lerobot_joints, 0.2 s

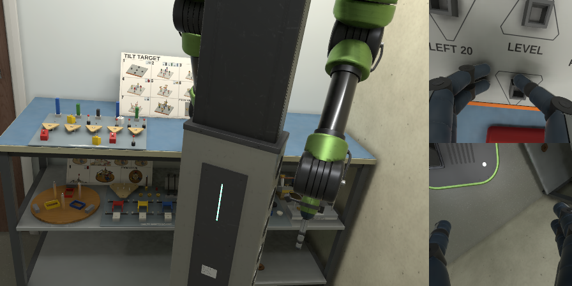R joints 0 -48 123 0 -103 0, 131 -219 758, 20 0 -98, 98 0 20, 126, tips 0 -75 146, 12 74 147, -12 74 147. L joints 2 20 85 34 -83 122, 629 181 883, 1 0 -100, 52 -85 0, 30, tips 0 26 146, 12 -21 146, -12 -21 146. Torso joints 653. Base. Camera -948 -213 1509, 86 28 -42, 36 -93 12
{"right_j1.pos": -0.2, "right_j2.pos": -47.7, "right_j3.pos": 123.0, "right_j4.pos": 0.0, "right_j5.pos": -103.4, "right_j6.pos": 0.0, "right_grip.pos": 100, "right_thumb_x.pos": 0.0, "right_thumb_y.pos": -74.9, "right_thumb_z.pos": 145.6, "right_index_x.pos": 11.5, "right_index_y.pos": 73.7, "right_index_z.pos": 146.7, "right_middle_x.pos": -11.5, "right_middle_y.pos": 73.7, "right_middle_z.pos": 146.7, "left_j1.pos": 1.9, "left_j2.pos": 20.0, "left_j3.pos": 85.5, "left_j4.pos": 34.0, "left_j5.pos": -83.4, "left_j6.pos": 121.8, "left_grip.pos": 24, "left_thumb_x.pos": 0.0, "left_thumb_y.pos": 25.6, "left_thumb_z.pos": 146.0, "left_index_x.pos": 11.5, "left_index_y.pos": -21.2, "left_index_z.pos": 146.5, "left_middle_x.pos": -11.5, "left_middle_y.pos": -21.2, "left_middle_z.pos": 146.5, "t1.pos": 652.8, "forward.pos": 0.0, "left.pos": 0.0, "turn_left.pos": 0.0}

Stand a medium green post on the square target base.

{"right_j1.pos": 0.3, "right_j2.pos": -47.9, "right_j3.pos": 123.1, "right_j4.pos": -0.2, "right_j5.pos": -103.1, "right_j6.pos": -0.5, "right_grip.pos": 100, "right_thumb_x.pos": 0.0, "right_thumb_y.pos": -74.8, "right_thumb_z.pos": 145.6, "right_index_x.pos": 11.5, "right_index_y.pos": 73.6, "right_index_z.pos": 146.8, "right_middle_x.pos": -11.5, "right_middle_y.pos": 73.6, "right_middle_z.pos": 146.8, "left_j1.pos": 1.0, "left_j2.pos": 16.9, "left_j3.pos": 89.5, "left_j4.pos": 34.3, "left_j5.pos": -85.2, "left_j6.pos": 122.6, "left_grip.pos": 21, "left_thumb_x.pos": 0.0, "left_thumb_y.pos": 21.5, "left_thumb_z.pos": 145.0, "left_index_x.pos": 11.5, "left_index_y.pos": -21.6, "left_index_z.pos": 146.0, "left_middle_x.pos": -11.5, "left_middle_y.pos": -21.6, "left_middle_z.pos": 146.0, "t1.pos": 652.9, "forward.pos": 0.0, "left.pos": 0.0, "turn_left.pos": 0.0}
